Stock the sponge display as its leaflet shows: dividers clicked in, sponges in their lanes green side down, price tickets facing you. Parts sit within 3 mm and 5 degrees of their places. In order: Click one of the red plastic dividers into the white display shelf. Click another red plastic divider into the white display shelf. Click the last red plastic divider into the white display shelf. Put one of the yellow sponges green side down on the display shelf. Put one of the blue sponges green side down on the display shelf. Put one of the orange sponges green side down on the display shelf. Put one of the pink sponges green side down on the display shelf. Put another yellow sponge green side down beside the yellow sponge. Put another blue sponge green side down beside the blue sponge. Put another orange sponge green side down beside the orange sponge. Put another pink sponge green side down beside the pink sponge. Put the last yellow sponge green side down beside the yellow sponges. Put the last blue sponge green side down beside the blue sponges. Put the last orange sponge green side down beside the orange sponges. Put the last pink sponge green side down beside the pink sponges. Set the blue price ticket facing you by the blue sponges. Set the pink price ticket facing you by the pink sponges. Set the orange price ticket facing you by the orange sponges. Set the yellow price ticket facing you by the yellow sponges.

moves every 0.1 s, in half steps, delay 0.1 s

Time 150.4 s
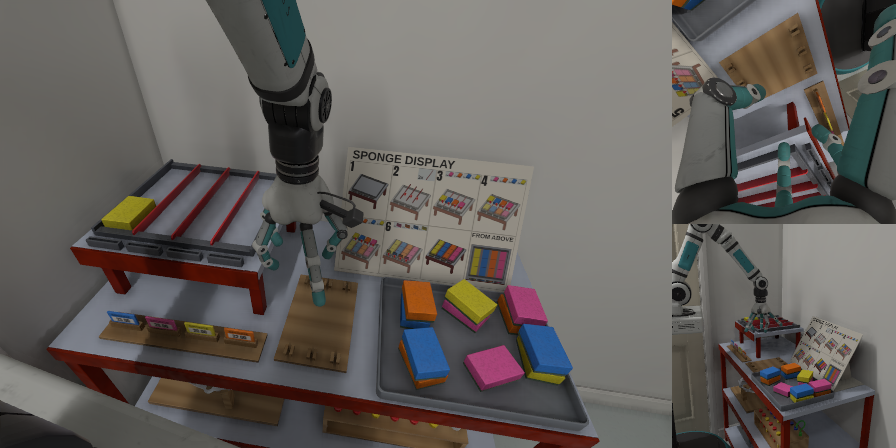C538 R493596349499600500400499497078t500453646i613464629m527538647r472538646l387463629e470460283

R586526466
R584528467502496499500
R584532467502496499500
R584534467499496498500
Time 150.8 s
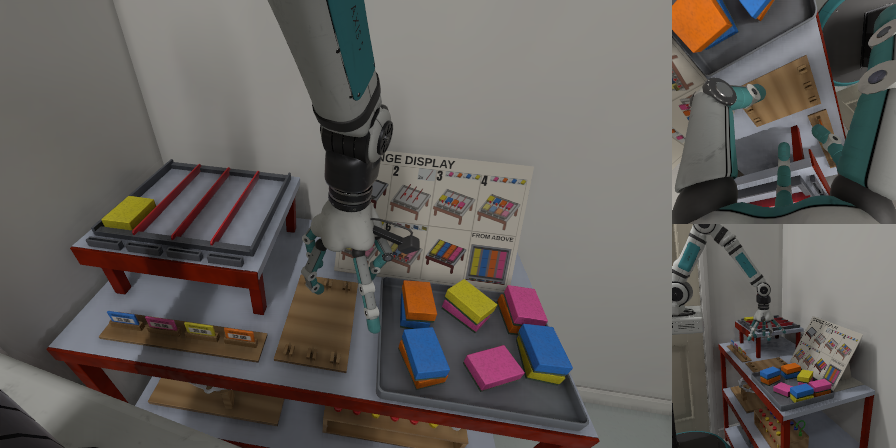C538 R509602343499600500400499494078t500453646i613464629m527538647r472538646l387463629e476462284

R582538468499496498500
R581538470501496497500
R578536469501496497500
R574532470
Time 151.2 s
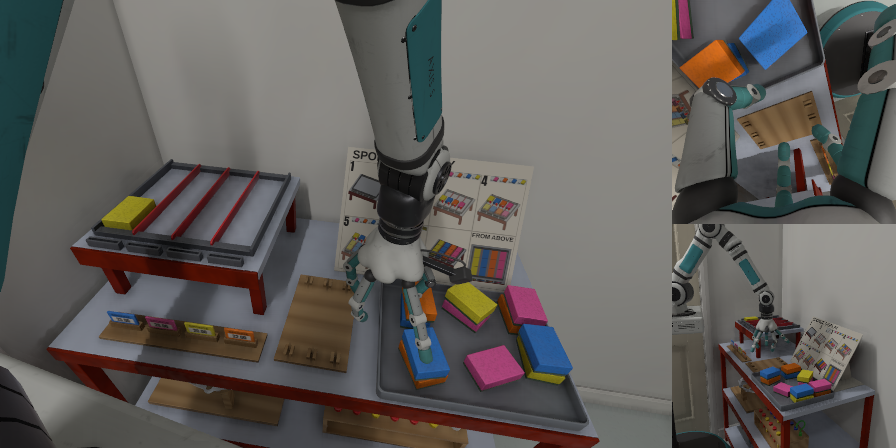C538 R526610337499600500400499490078t500453646i613464629m527538647r472538646l387463629e487466288

R568532471500498500500
R561532476500496500500
R554532480
R539534486
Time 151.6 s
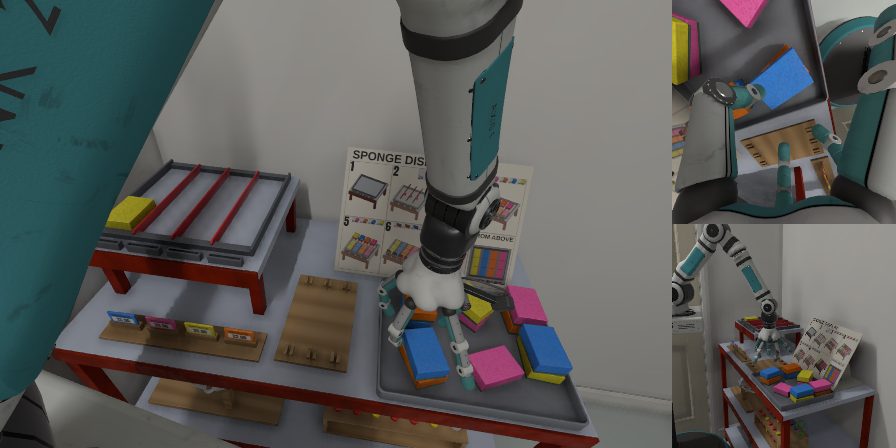C538 R542618331499600500401499488078t500453646i613464629m527538647r472538646l387463629e499473290

R524538489
R513540494
R505536497
R499530498
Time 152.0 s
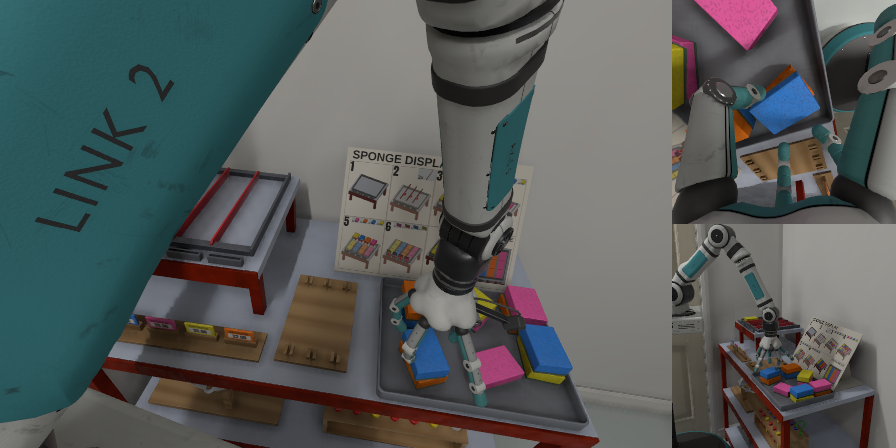C538 R546626330499600500401499488078t500453646i613464629m527538647r472538646l387463629e504478292

R499522498
R499516498
R499510498
hold
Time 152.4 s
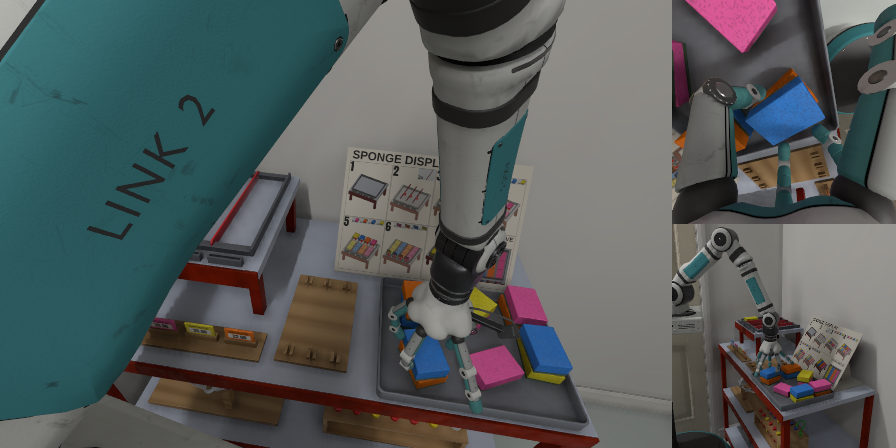C538 R546631330499600500401499488078t500453646i613464629m527538647r472538646l387463629e507481294

R499500498
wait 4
R497500499
hold
hold
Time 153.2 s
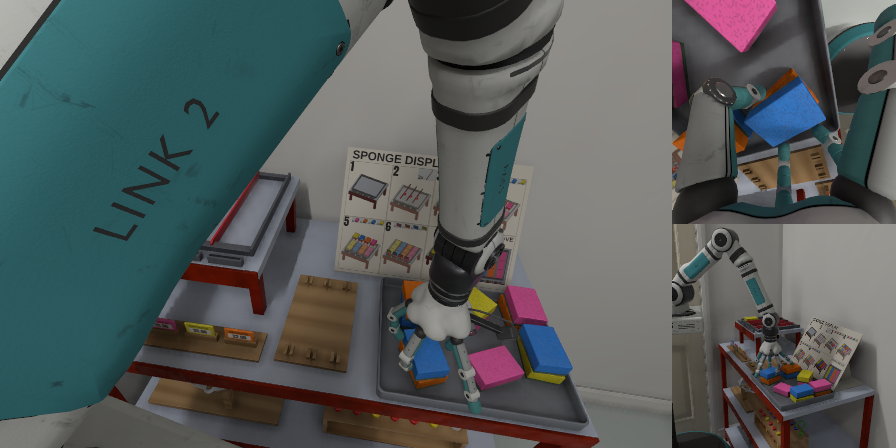C538 R545632330500600500401499488078t500453646i613464629m527538647r472538646l387463629e507481295

hold
R497500495t500503500m499497500r502498500
R496502493i499500501r501498500l501500501
R497500495t500506499i496501503m497495499r503496500l505502504
Rt500502500i500499500m498498500r501499500l501500500
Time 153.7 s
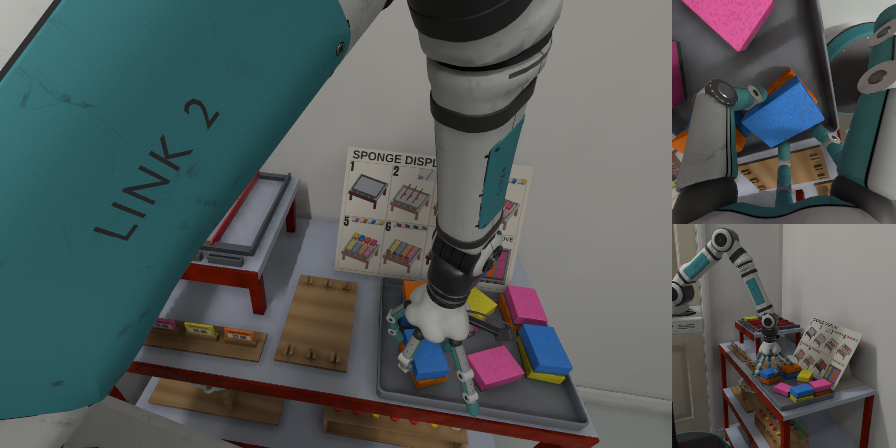C538 R545632329500600500401500488073t500456646i612464629m527536647r473537646l387463629e507481295

R499498498t500504500i501499499m497496500r502496500l499500499
Ri502499498r503496500
Rt500503500
Rt500503499i499501501m498497499l501500501
